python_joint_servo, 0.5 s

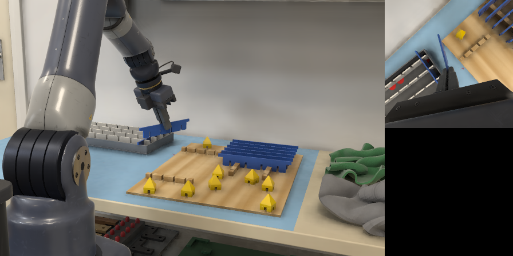R joints -8 36 78 -19 46 44, 624 27 879, 38 -19 -91, -43 -90 1, 3. Torso joints 382. Base. Camera -534 -448 1171, 92 31 -23, 33 -94 2
arm.servo_j([-0.141, 0.630, 1.369, -0.337, 0.805, 0.775])
arm.gripper.move(0.003)
torso.move(0.382)
base.move(0.000, 0.000, 0.000)

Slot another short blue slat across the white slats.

arm.servo_j([-0.217, 0.682, 1.277, -0.232, 0.788, 0.519])
arm.gripper.move(0.000)
